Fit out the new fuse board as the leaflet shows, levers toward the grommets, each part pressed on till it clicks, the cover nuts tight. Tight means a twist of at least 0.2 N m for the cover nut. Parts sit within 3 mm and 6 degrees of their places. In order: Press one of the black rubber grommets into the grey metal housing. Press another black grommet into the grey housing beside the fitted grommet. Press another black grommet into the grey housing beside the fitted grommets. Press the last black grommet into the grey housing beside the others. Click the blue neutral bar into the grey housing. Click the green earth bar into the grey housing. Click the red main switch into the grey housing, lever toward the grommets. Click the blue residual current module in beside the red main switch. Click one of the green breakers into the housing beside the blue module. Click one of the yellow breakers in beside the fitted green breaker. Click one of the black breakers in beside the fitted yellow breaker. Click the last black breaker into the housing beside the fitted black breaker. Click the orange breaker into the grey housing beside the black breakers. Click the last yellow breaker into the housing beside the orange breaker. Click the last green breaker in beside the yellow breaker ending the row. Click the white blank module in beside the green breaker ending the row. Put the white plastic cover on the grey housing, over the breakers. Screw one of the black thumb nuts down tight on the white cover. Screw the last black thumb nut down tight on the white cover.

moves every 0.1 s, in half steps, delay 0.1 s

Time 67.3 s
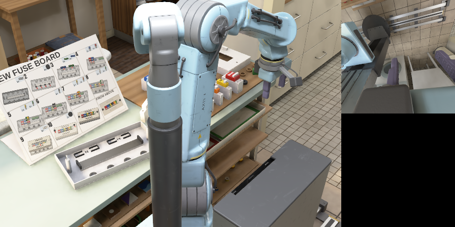C537 R564677500500600500570500571072e510596447

hold
B500497500
B500491500
B500482500
B500472500
B500463500
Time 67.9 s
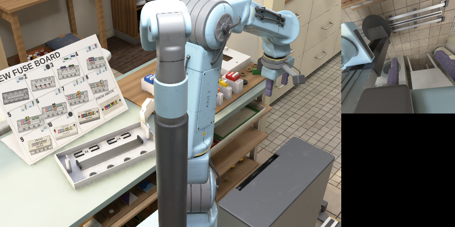C537 R567677504500600500570500571072e513596450

B500455500
B500449500
B500443500
B500440500
B501437500
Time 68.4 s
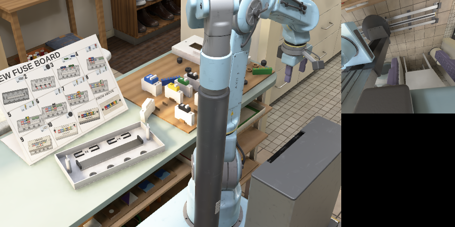C537 R586677523500600500570500571072e531596468

B501434500
B500433500
B500434500
B500436500
B500439500
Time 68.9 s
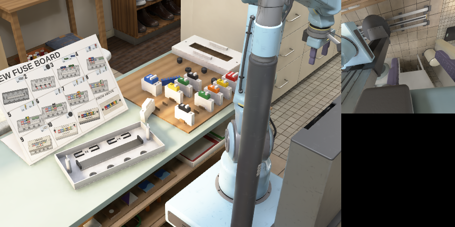C537 R611677549500600500570500571072e556596494

B500443500
B500448499
B500455499
B500463500
B500471501
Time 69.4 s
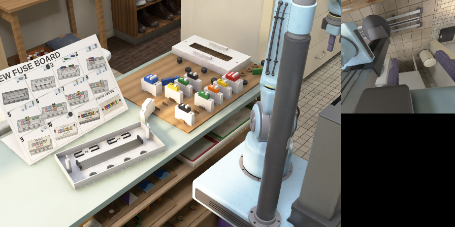C537 R632677569500600500570500571072e577596515

B500479500
B500489500
hold
hold
hold
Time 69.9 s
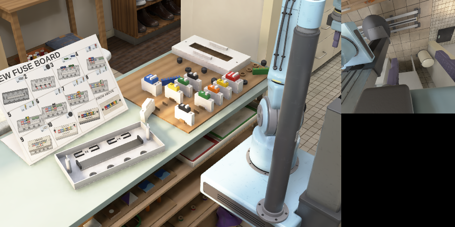C537 R637677575500600500570500571072e584596522

hold
hold
R487500525500494500500
R471500555500488500466
R458502580500484500500
R454502592500482500500
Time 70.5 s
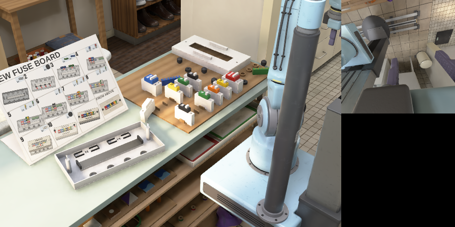C537 R634677580500600500567500575069e583596525

R449502598500480500500
R449502598500480500500
R447500598500480500500
R449500598500480500500
R449502600502480502500
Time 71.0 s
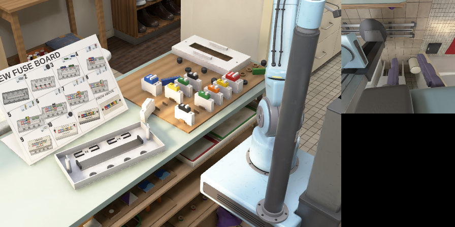C537 R620677606500600499552500585038e579601542

R449502598502480502500
R449506598500480500500
R447512598500480500500
R452528592502482500500
R458544584502482500500e485552569
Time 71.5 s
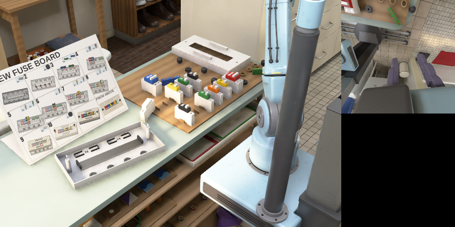C537 R606678633500600499535501594038e576611560

R465560568500486500500
R476572549500490500500
R487580531502494502500
R493588520502496500500
R498590508
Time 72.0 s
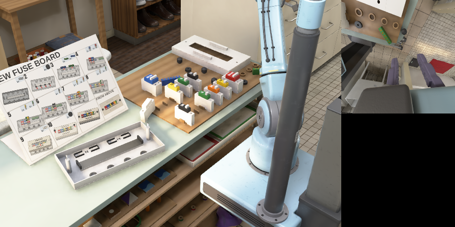C537 R597694650500600500523500597038e573623576

R498590502
R500590500
R502586500
R502576500e497530526
R500560498e495526522
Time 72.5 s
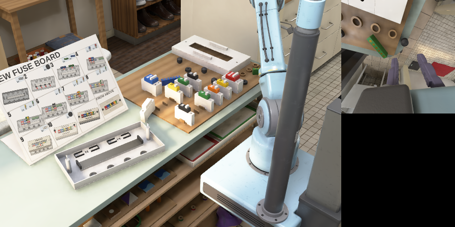C537 R597719651500600500522500597038e573632583

R498536498500500500500
hold
hold
hold
hold
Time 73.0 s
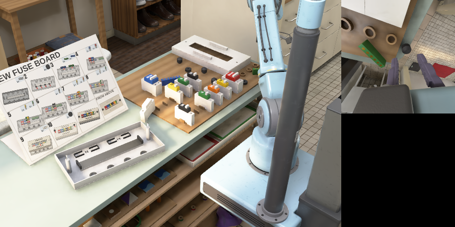C537 R597727651500600500522500597038e573635586

R502524504
R504546510
R504552510
R504540508
R504520504
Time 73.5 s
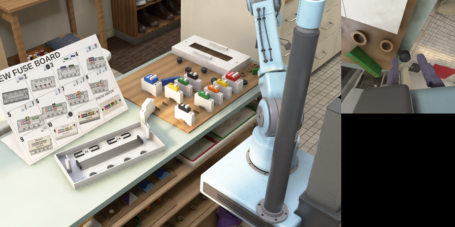C537 R597736653500600500522500597038e574640590

R502506502
hold
R498500500500500500462
hold
R500500500
hold
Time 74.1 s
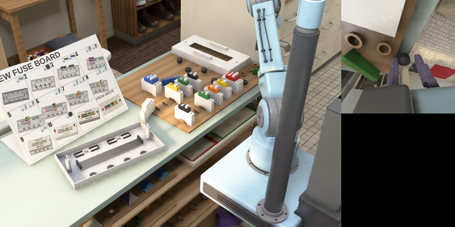C537 R598738653500600500522500597027e574642591

hold
hold
hold
hold
R500466500
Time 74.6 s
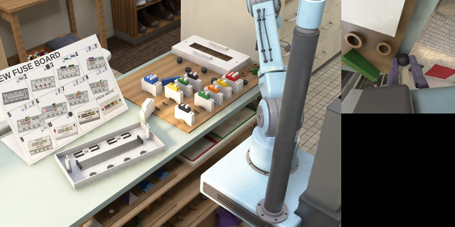C537 R598738653500600500522500597022e574642591

R498432498
R490404490
R477400479500504500500
R450420454500508500500e461436442
R425448428498510500500e445434433
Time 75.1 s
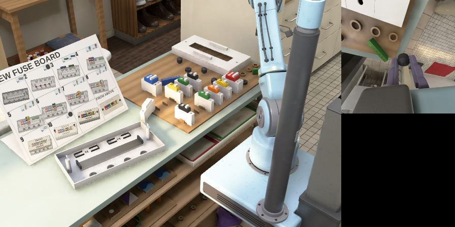C537 R594717650500600501524499597022e572631583

R414476416498510500500e445440431
R414490412500512500500e449446430
R412498412500512500500
R410498412498512500500
R412500412498512500500
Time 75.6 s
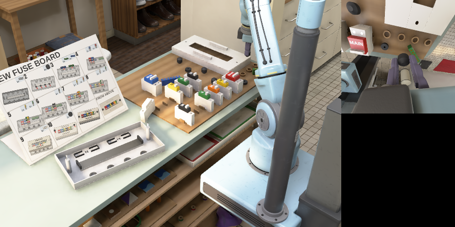C537 R571712626500600501535499594022e558615564

R412500412498512500500
R410500412500512500500
R410500412500512500500
R412498412498512500500
R412498412498510500500e473482435
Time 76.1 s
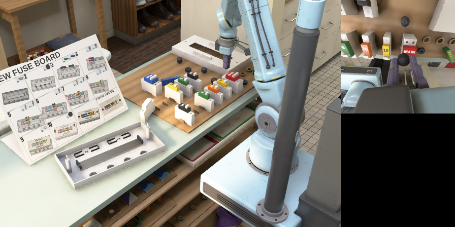C537 R547712602500600500545500589022e550606545

R410500412500510500500e473486435
R410500412500512500500
R412500412500512500500
R410500412500512500500
R412500412498512500500
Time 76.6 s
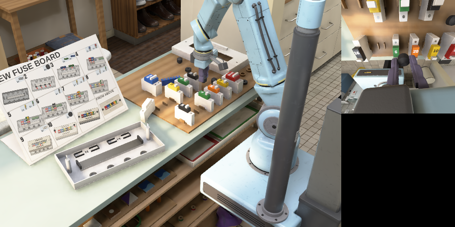C537 R523712578500600501554499584022e544602528

R410500412498512502500
R412500412500512502500
R412500412500512500500
R412500412498512500500
R412500412498512500500e466512450
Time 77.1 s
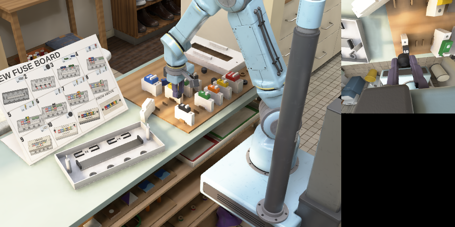C537 R499712554500600500564500577022e539602515

R412500412500512502500e462514448
R410500410500512502500e462516450
R414500414500510500500e462520452
R414500412498510500500e462524452
R412502410498512500500
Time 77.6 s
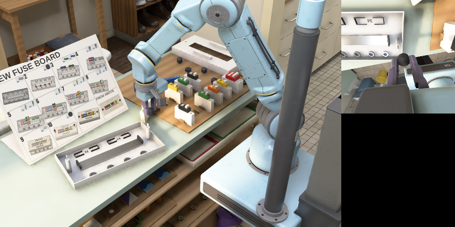C537 R478712532500600500571500570022e529606501

R412502412500512502500
R410502412500512502500
R414500412500512500500
R412502412500512500500
R414508412498510502500
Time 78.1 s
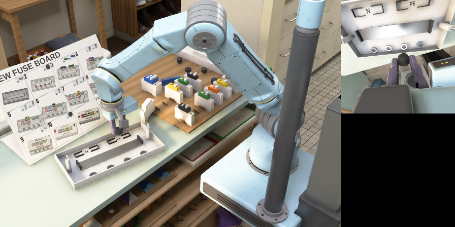C537 R452712506500600501580499560022e517615487

R418516418498510502500e452556454
R427528428500510500500
R450552450500506500500
R477570477
R492560494
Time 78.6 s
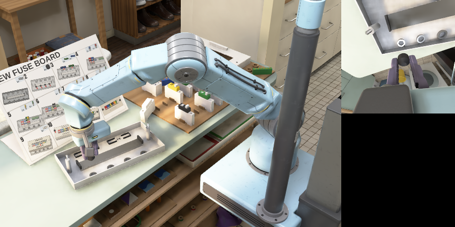C537 R434721487500600500584499554022e505630476

R498538500
R502518502
R502506502
R500500500500502500500
R500500500
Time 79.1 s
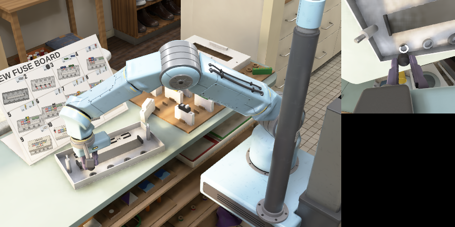C537 R433728487500600500584500554022e501635475

R500500500500500500500
hold
hold
R504518504
R506536508
R504536506
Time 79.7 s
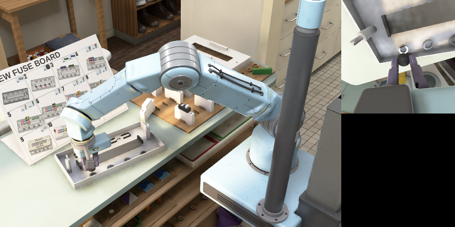C537 R434731487500600500584500554022e501635475

R502524502
R502520500
R500518500
R500514500
hold
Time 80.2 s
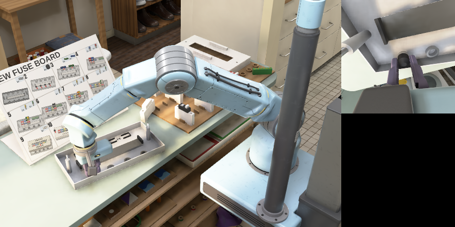C537 R434736488500600500584500554022e499638475

hold
R500502500
R500498500
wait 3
R500498500500500500514
R500498500500500500511
hold
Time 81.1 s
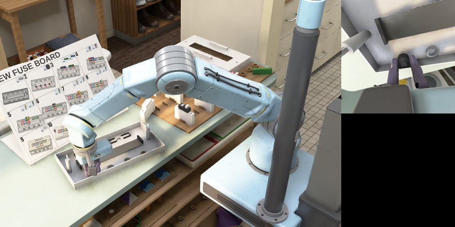C537 R434736488500600500584500554025e499638475

hold
hold
R498498500
R498486500
R498464500
R504440502
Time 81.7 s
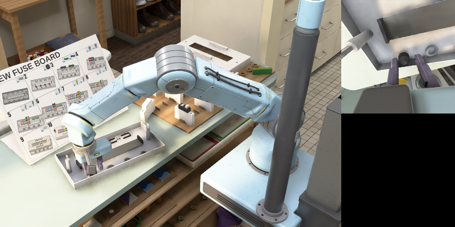C537 R434734488500600500584500554033e499638475

R510422510
R525428531500502500505
R545452558500504500500e537452522
R560474577500506500500
R564486581500506500500
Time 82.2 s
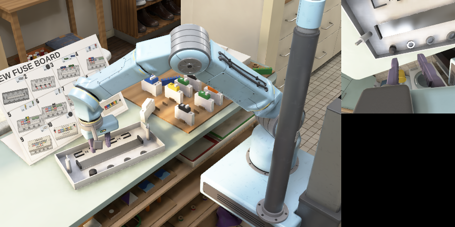C537 R441718497499600500586501552038e507627479

R564494585500508500500
R566498583500508498500
R566500581500506498500
R566498583500506500500
R566500585500506500500
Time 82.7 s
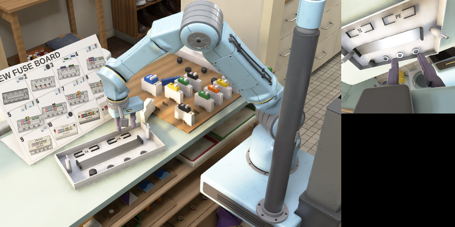C537 R459717519499600500589501546038e515617490

R566500585502506498500
R566500583502506498500
R566498581500506500500e518486539
R566500583500508500500
R566500583500508500500
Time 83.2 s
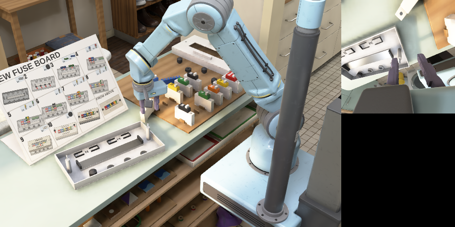C537 R477717542499600500591501541038e521611502

R566500585500506500500
R566500583500506500500
R566500583502506498500
R566500583502506498500
R568500585500506500500
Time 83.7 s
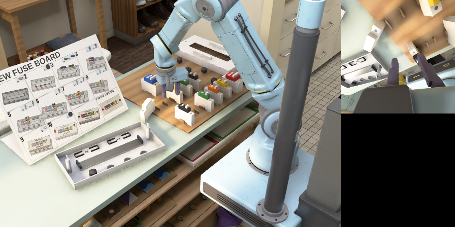C537 R495717564500600500593500536038e526609515

R568500583500508500500
R568500583500508500500e508506548
R566500583500506500500
R566500585500506500500
R568500583500506498500
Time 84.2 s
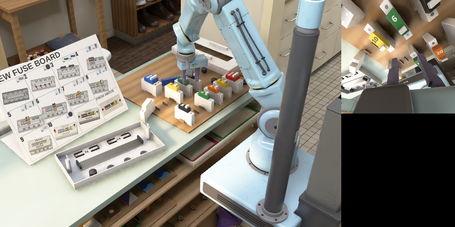C537 R513717587499600500595501530038e529610530

R566502583500506498500
R564504581500506500500
R564512579502506500500
R561518575502506500500
R549528560500506500500
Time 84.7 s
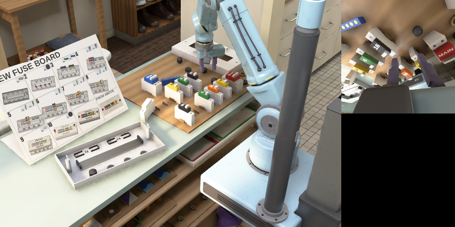C537 R530719609500600500597500524038e533614546

R532536540
R515532519
R506516506
hold
hold
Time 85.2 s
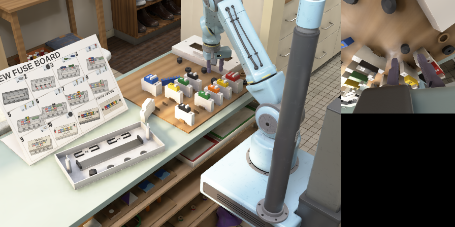C537 R537725617500600500597500522038e534620557

hold
hold
R504524500500502500500e490514510
R506550498
R506554498
R508540500
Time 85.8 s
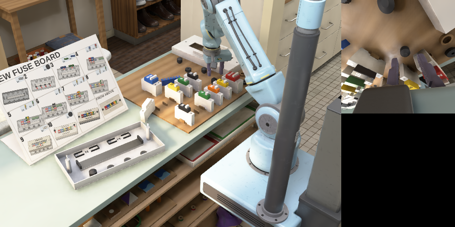C537 R537730617500600500598500522038e532623559

R506522500
hold
hold
R500498500502500500462
hold
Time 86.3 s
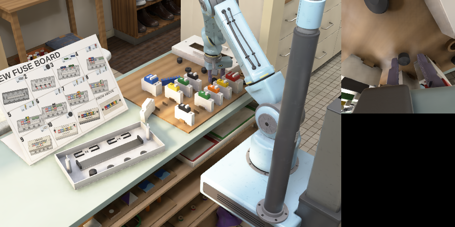C537 R538736617500600500598500522038e532625563

hold
hold
hold
hold
hold
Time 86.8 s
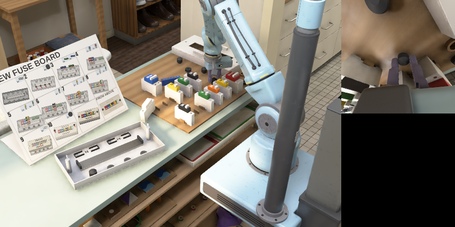C537 R538736617500600501598500522022e532625562

hold
R498474502
R498444500
R494418494
R489410485
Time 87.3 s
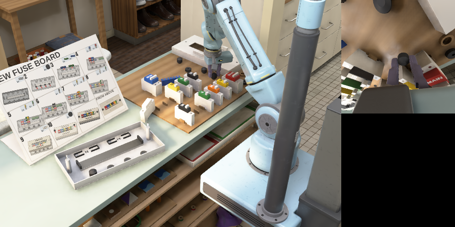C537 R538728617500600501598500521022e533622559

R468426458498496500500
R447452431498494500500
R436472417500492500500
R434486413500492500500
R434494415500492500500e485482435
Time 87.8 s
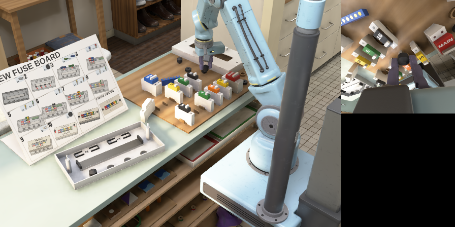C537 R526713601500600501597500526022e535611541

R432498413500492500500
R432500413498494500500
R436500415498494500500
R434500413500492500500
R434500411500492500500
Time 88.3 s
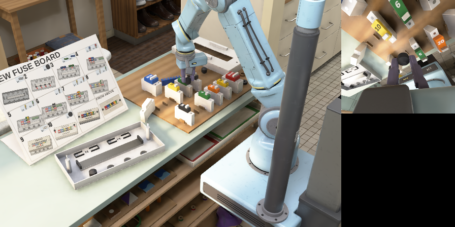C537 R509713578500600500595500532022e532607525

R434500413500492500500
R432500413500492500500
R434500413500492500500
R434500413498494500500
R434500413498494500500
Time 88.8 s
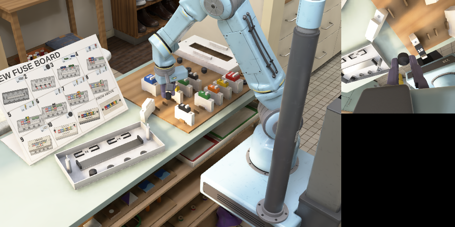C537 R491712554500600501592500539022e530606511

R434500413500492500500e480510451
R432500413500492502500e480512449
R434502413500492502500
R434500413500492500500
R434500413500492500500
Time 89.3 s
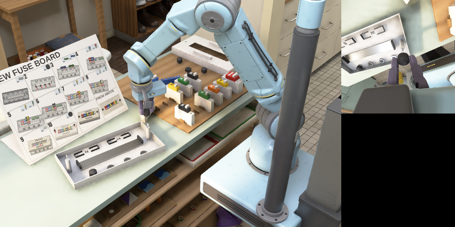C537 R473712530500600501589500545022e525608498

R434502413498494500500
R436502413498494500500
R436506415500492500500
R436512415500492502500
R444524423500494502500
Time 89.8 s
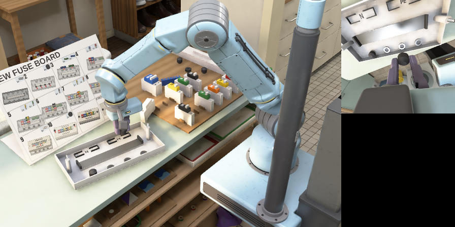C537 R455713506500600501586499551022e518615487

R455536438500494500500
R474552465
R490562490e469532487
R500550500e478524491
R500532500e486514495
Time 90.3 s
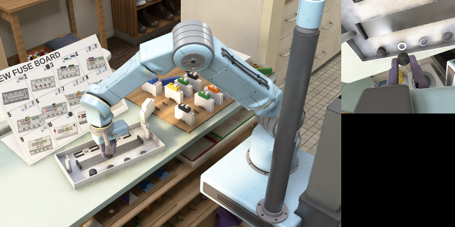C537 R447726495500600501584499554022e509624480

R500514502e494506500
hold
hold
hold
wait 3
R500518498
